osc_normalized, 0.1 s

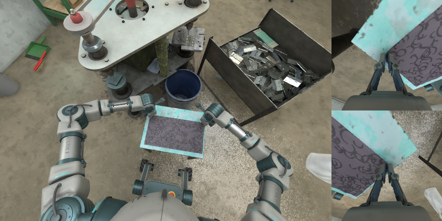R 551 -185 506, 0 -1 -100, 72 -69 1, 5. L 545 151 506, 0 0 -100, -70 -71 0, 6. Base. Head 10 69. Camera 279 10 1351, 35 6 -93, 17 -98 0

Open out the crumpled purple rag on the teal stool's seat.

[-0.006, 0.008, -0.003, 0.000, 0.000, 0.000, 0.86, -0.008, -0.008, 0.004, 0.000, 0.000, 0.000, 0.86, 0.000, 0.000, 0.000, 0.000, 0.000]
